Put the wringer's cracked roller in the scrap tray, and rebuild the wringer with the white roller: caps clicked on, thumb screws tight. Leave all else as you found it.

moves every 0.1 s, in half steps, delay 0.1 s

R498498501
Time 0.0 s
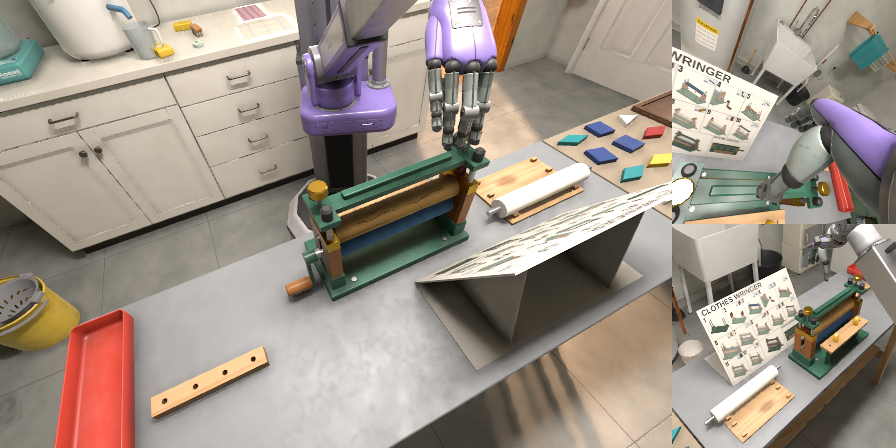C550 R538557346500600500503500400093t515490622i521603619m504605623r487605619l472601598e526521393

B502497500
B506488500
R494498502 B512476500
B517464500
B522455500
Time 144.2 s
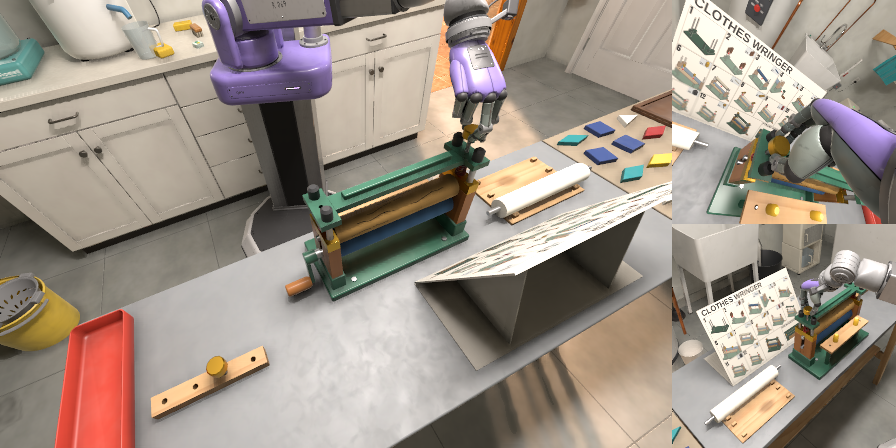C550 R555578369500600500524500403024t515528621i524568623m506567623r492529563l483531556e525532410

R498496501499460498500
R498496501499460498500
R498496501500458500500
R499496503500458500500
R499496503502460499500
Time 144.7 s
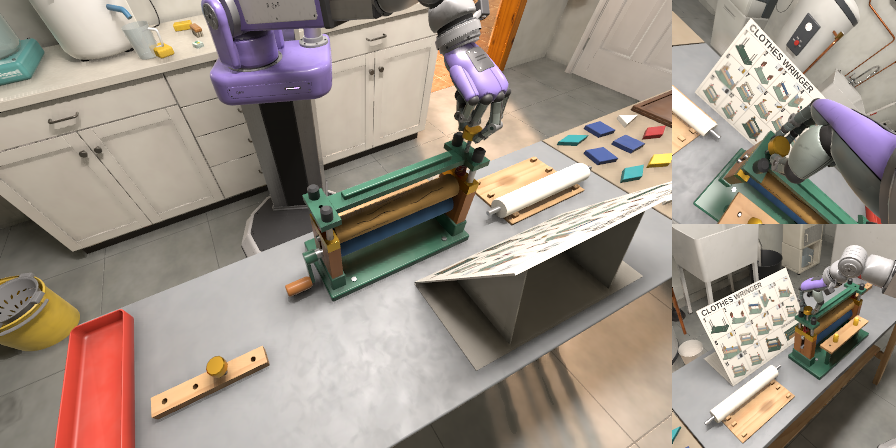C550 R555578369499600500557500418024t515528622i524567623m506567622r492529563l483531556e518533406

R499494503502460499500
R499494503499460498500
R499494503499458498500
R499494503500458500500
R499494503500458500500
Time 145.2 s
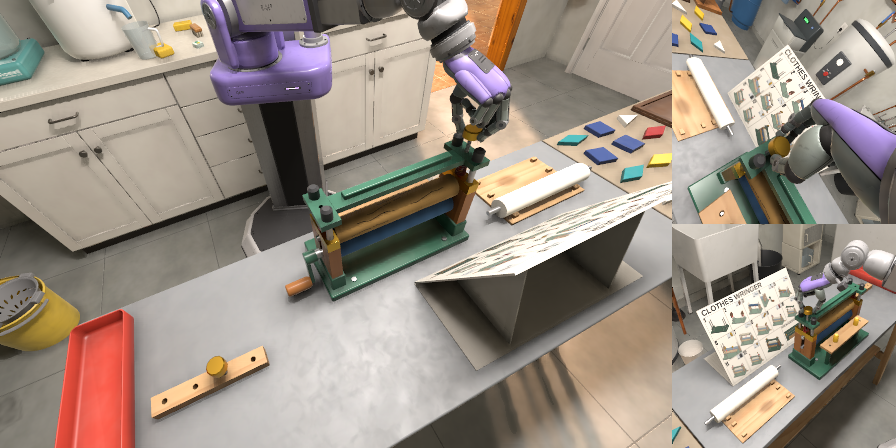C550 R555578369500600500583500444024t514528622i524567623m506567623r492529563l483531556e513532399

R499494503502458499500t504523491i498487497m500489496
R499494503502460499500
R499494503500460500500
R499496503500460500500
R499496503502458499500
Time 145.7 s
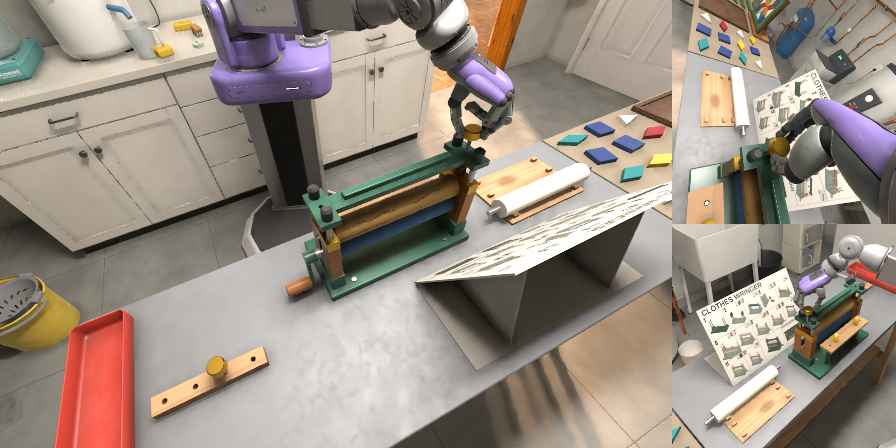C550 R555578368500600500598500481024t514528622i523567623m506567622r492529563l483531556e511532389

R497496503502458499500t503522492
R497496503500458500500
R497496503500460500500i499488497m500490497
R497496503500464500500t504522492
R497496503500472500500
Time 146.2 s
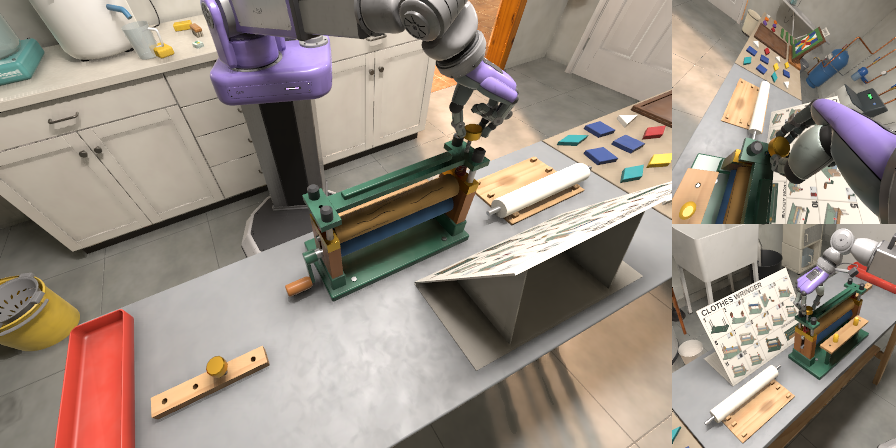C550 R555578368500600500599500514024t514528622i524567623m506567623r492529563l483531556e513532381

R497496503500482500500
hold
R497496503503498501500t503521492m500491496
hold
hold
